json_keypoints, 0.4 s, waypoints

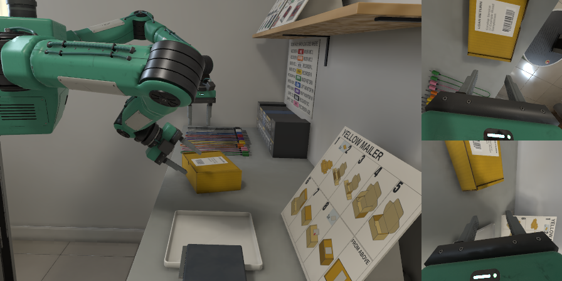R 498 -167 131, 81 0 -59, 59 0 81, 60. L 598 130 185, 0 0 -100, -100 0 0, 59. Base. Camera 278 -1143 457, 27 93 -25, 96 -27 3
{"right": {"points": [401.4, -166.6, 202.0, 474.7, -166.7, 98.9, 522.0, -166.7, 163.8]}, "left": {"points": [597.6, 130.3, 304.7, 557.9, 130.1, 184.7, 637.4, 129.8, 184.8]}, "base": [0.0, 0.0, 0.000]}

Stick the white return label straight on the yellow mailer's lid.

{"done": true}
